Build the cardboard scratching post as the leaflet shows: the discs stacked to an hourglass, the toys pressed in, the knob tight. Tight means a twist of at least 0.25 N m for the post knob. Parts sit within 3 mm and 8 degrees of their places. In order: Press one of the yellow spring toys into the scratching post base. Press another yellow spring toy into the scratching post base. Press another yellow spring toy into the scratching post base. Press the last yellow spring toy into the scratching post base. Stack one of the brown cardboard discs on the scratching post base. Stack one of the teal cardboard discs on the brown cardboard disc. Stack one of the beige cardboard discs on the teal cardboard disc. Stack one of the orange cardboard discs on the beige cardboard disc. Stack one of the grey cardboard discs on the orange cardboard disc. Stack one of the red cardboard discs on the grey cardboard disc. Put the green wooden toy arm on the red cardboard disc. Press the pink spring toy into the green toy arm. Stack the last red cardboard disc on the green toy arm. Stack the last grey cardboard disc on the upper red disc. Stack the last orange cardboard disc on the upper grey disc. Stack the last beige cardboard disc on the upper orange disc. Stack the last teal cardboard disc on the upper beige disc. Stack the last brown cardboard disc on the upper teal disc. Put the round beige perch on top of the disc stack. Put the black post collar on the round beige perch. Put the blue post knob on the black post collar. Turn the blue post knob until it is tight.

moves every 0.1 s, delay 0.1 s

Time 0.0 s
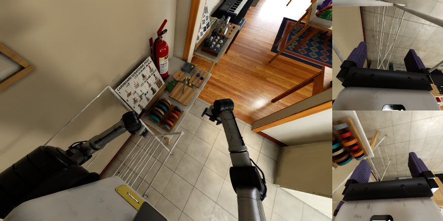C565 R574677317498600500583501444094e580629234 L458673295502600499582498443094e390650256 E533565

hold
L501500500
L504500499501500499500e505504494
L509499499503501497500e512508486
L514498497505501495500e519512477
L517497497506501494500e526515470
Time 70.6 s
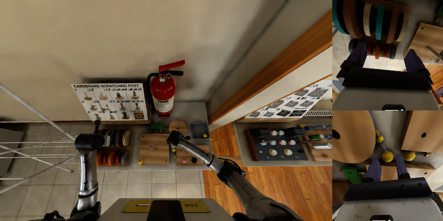C569 R514718273499600502529502404038e580656227 L413672268501599514600499499094e416654184 E500569

R501505501
R500505501
R500504500
R500504499
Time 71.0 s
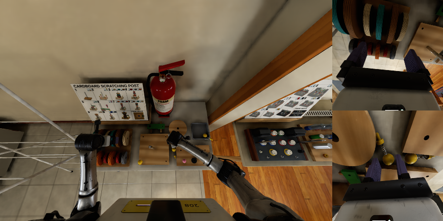C569 R514720273499600502529502404038e580656227 L413672268501599514600499499094e416654184 E500569

R500505499
R500505500
R500504500
R500504500
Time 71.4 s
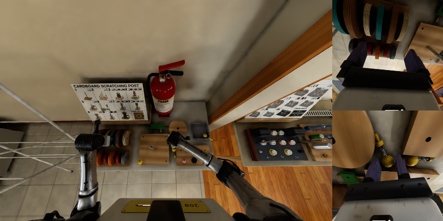C569 R515722273499600502529502404038e579657227 L413672268501599514600499499094e416654184 E500569

R500505500
R500505500e500499503
R500504500
R500504501
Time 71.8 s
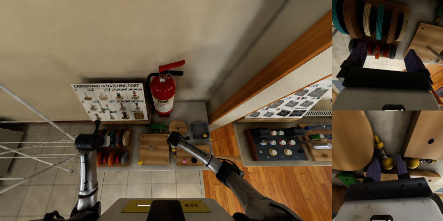C569 R515724273499600502529502404038e579656228 L413672268501599514600499499094e416654184 E500569

R500505500
R500505500
R500504500
R500503501
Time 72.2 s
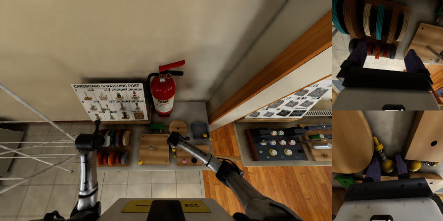C569 R515727273499600502529502404038e579657228 L413672268501599514600499499094e416654184 E500569

hold
hold
R500500500
hold
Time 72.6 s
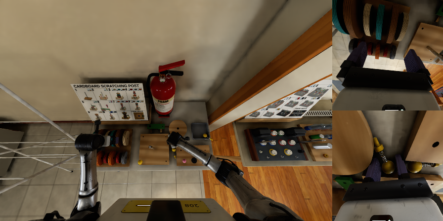C569 R515727273499600502529502404038e578657228 L413672268501599514600499499094e416654184 E500569

R500500500500501500462
hold
R500500500500500500500
hold
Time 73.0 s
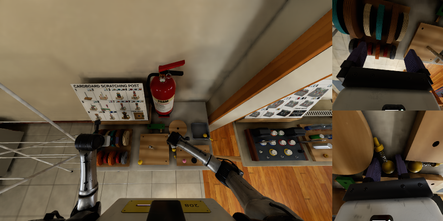C569 R515727273499600502528502404030e578657228 L413672268501599514600499499094e416654184 E500569

hold
hold
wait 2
R500500499500505500500
R500500499500510500500
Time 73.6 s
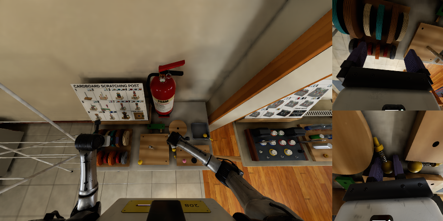C569 R515727273499600502527502404027e578657227 L413672268501599514600499499094e416654184 E500569

R499499498500511500500
R500498498500511500500
R501491499500507500500
R501484500
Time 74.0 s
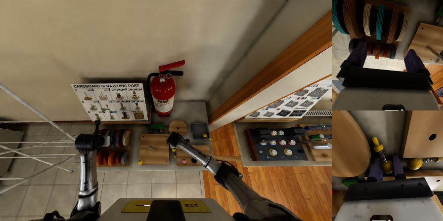C569 R515726272499600502512502401027e577658224 L413672268501599514600499499094e416654184 E500569

R501481500e506499503
R500481500
R501481500
R500482501500500501500
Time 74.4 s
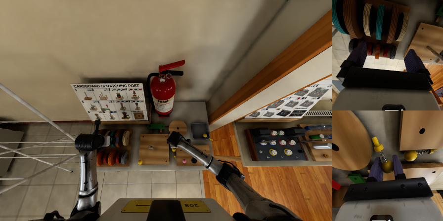C569 R515718272499600502511502401027e580657225 L413672268502599514600499499094e416654184 E500569

R497485503499501506500
R494488506497502511500
R493489508497502514500
R493489508497502515500
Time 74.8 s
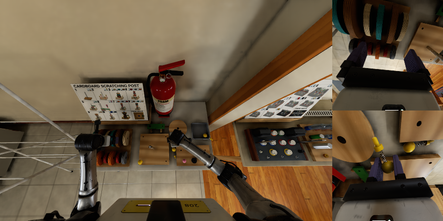C569 R513711274485599499509501400027e582657224 L413672268501599514600499499094e416654184 E500569

R493489507497502515500e508497501
R493489507497502515500
R493488508497502515500
R493489507497501515500
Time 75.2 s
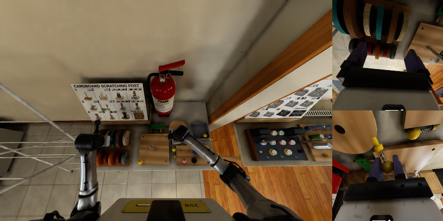C569 R509707277467594496506498400027e584656224 L413672268502599514600499499094e416654184 E500569

R493488507497501515500
R492488508497502515500
R492488508497502515500
R492488508498502515500
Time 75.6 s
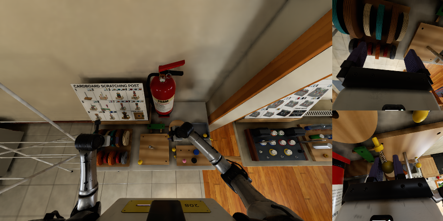C569 R505702280444583492505494400027e585656224 L413672268502599514600499499094e416654184 E500569

R493488508498502515500
R492489507497502515500
R488493504497502514500
R482497501497502514500
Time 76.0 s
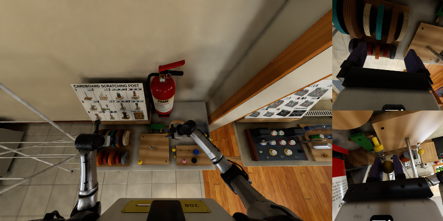C569 R502697283429570491504491400027e584656223 L413672268502599514600499499094e416654184 E500569

R479499499497502514500
R480499499497502514500
R480499499497502514500
R480500499497502514500
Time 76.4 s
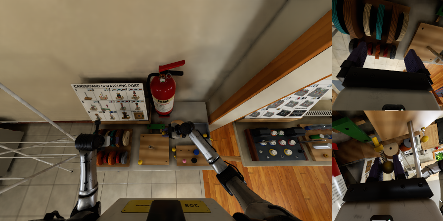C569 R493696282416553490503487401027e577658221 L413672268501599514600499499094e416654184 E500569

R480500499498502514500
R481499500498502514500
R481499500497502514500
R481499500497502514500
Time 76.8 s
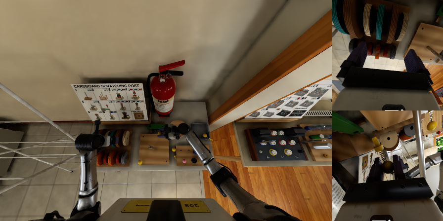C569 R483696282406532491504483401027e569660219 L413672268501599514600499499094e416654184 E500569

R480499500497502514500
R479499499498501513500
R474502499499501508500
R468505498
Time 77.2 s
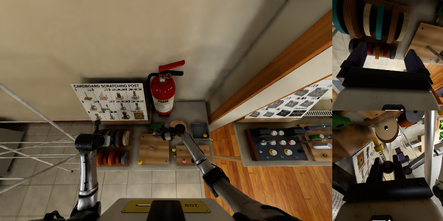C569 R475696282401515492505481402027e559660219 L413672268501599514600499499094e416654184 E500569

R463507497
R463508497
R463508497
R466507498
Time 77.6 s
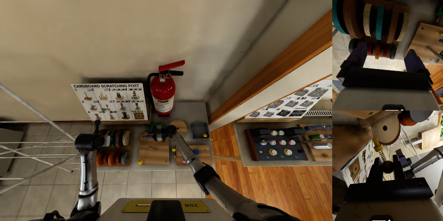C569 R459699280401514492505480402027e547659222 L413672268501599514600499499094e416654184 E500569

R478504499
R492501499
hold
hold
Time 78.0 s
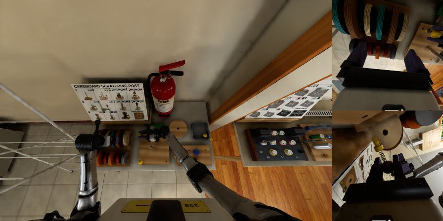C569 R451700280401514493505481402027e542658224 L413672268501599514600499499094e416654184 E500569

hold
R500500501
R501502500
R501503500
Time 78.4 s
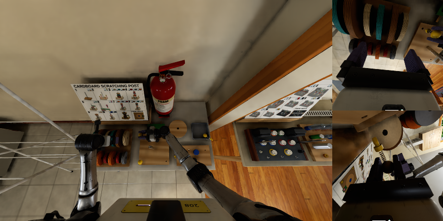C569 R451700280401514493505481402027e542658224 L413672268501599514600499499094e416654184 E500569

R501505500
R500505500
R500505500
R500505500
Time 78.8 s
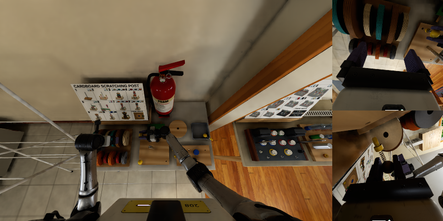C569 R451702280401514493505480402027e542657225 L413672268501599514600499499094e416654184 E500569

R501505500
R501505500
R501505499
R500505499
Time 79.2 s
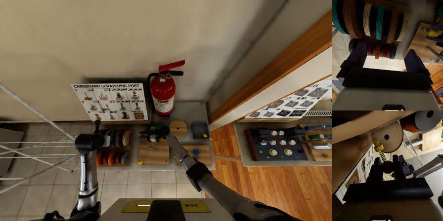C569 R452704280401514492505481402027e541657225 L413672268501599514600499499094e416654184 E500569

R500504500
hold
R500501500
R500501500
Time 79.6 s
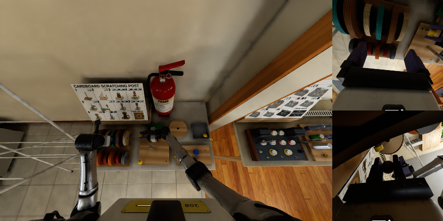C569 R452706280401514493505481402027e541657226 L413672268501599514600499499094e416654184 E500569

R500502500
hold
R500501500
hold
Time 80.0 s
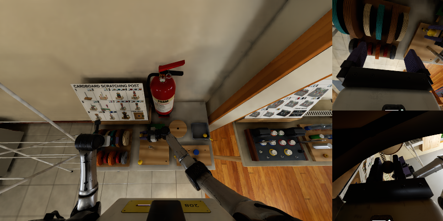C569 R452706280401514493505481402027e540657226 L413672268501599514600499499094e416654184 E500569

R500501500
R500501500
R500501500
R500502500
hold
R500500500
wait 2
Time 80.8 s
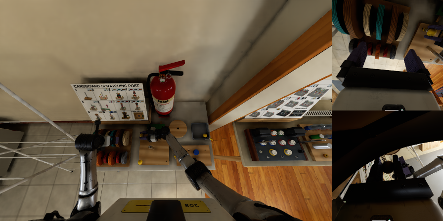C569 R452707280401514493505480402027e540657226 L413672268501599514600499499094e416654184 E500569

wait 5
R499500500
hold
hold
R499500500
hold
R499501500
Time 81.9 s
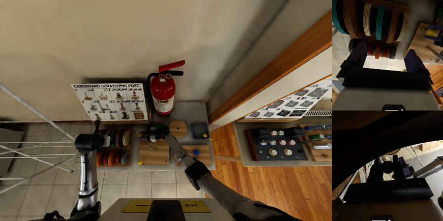C569 R451707280401514493505480402027e540657226 L413672268501599514600499499094e416654184 E500569

hold
R500501500e504500505
hold
R501501500
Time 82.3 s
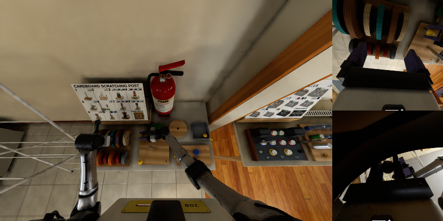C569 R451707280401514492505481402027e541656228 L413672268501599514600499499094e416654184 E500569

R500501500
R500502500
hold
R500501500
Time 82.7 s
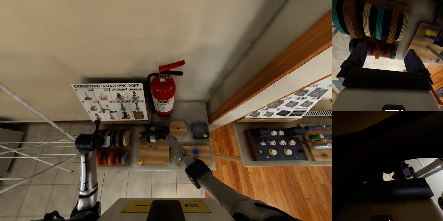C569 R451708280401514493505481402027e540656228 L413672268501599514600499499094e416654184 E500569

R500502500
R500502500
R500502500
R500502500
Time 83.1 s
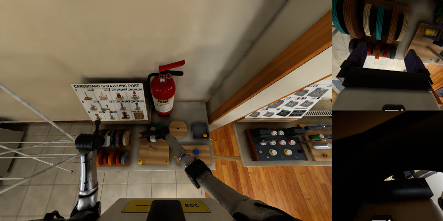C569 R451708280401514493505481402027e540656228 L413672268501599514600499499094e416654184 E500569

R500502500
R500503500
R500503500
R501502500
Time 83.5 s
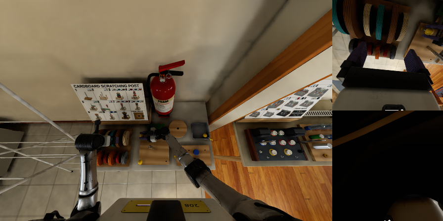C569 R451710280401514493505480402027e539656229 L413672268501599514600499499094e416654184 E500569

R501502500
R501503500e502499505
R500503500
hold
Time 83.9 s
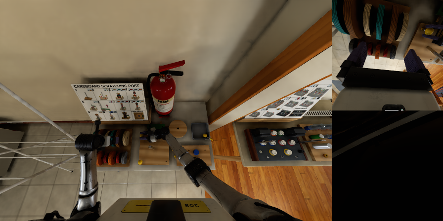C569 R451710280401513492505480402027e539656230 L413672268501599514600499499094e416654184 E500569

R500500500500500500500
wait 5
R501500500
hold
R501500499501499499500
hold
